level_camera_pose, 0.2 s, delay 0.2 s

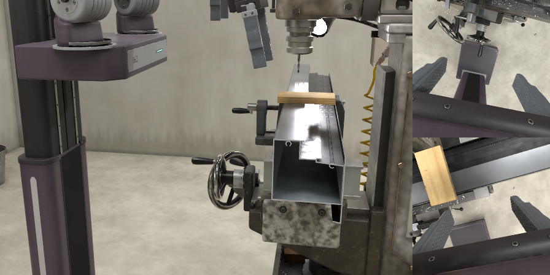R 113 120 999, 21 98 -6, -24 0 -97, 95. L 35 48 1330, 0 100 0, -20 0 -98, 110. Camera 1326, 0 27 96, 100 1 0
R528530500521598494476500403095 L509512583500600500480500402110

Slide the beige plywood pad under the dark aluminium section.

R534536513549586485472500404095
